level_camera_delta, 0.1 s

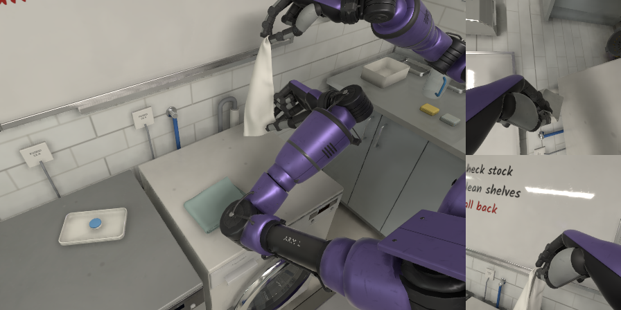R 132 423 1066, -66 75 6, -49 -49 72, 0, tips 28 74 215, 42 99 219, 10 99 218, -17 75 98, -38 73 89. L 152 705 954, -77 63 10, -10 3 -99, 0, tips 25 -70 218, 42 -90 220, 11 -91 220, -18 -75 98, -39 -74 89. Camera 898, 1 67 74, 100 -1 0

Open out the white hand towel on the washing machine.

R500504507503494499500t503526490i497484494m499485493r500500499l501499501 L492489476500507491500t505462485i495516493m499518490r500499500l501500500
